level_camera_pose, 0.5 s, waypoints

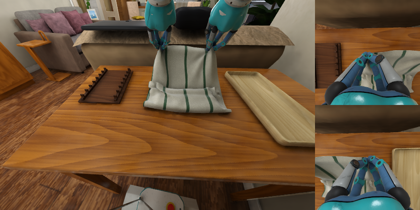R 181 108 395, 4 87 48, 66 34 -67, 2, tips 0 -5 124, 10 0 127, 0 10 126, -6 0 128. L 10 108 404, 3 88 48, 75 -34 57, 0, tips 0 5 125, 5 0 127, 0 -7 125, -10 0 127. Base. Head 10 45. Camera 243, 0 71 71, 100 0 0
R545527349504587548566534433002t500500500i500500500m500500500r500500500 L502527351503588548575466557000t500500500i500500500m500500500r500500500 B500500500 E500500

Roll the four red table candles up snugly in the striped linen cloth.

R545522344504584554566538436000t500507497i487500493m500486493r513500494 L502522346503584554575462555000t500486492i480500489m500519488r523500487
